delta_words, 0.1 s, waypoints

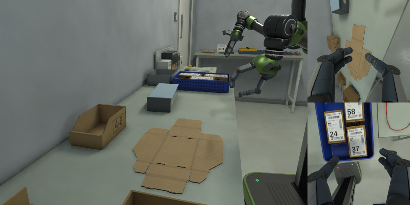R 465 164 1511, -32 94 10, 29 0 96, 97, tips 0 -57 145, 12 57 147, -12 56 147. L 299 209 814, -68 71 17, 69 70 -17, 29, tips 0 23 145, 12 -23 147, -12 -23 146. Base. Camera 374, 0 30 95, 100 1 0

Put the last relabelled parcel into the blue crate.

done
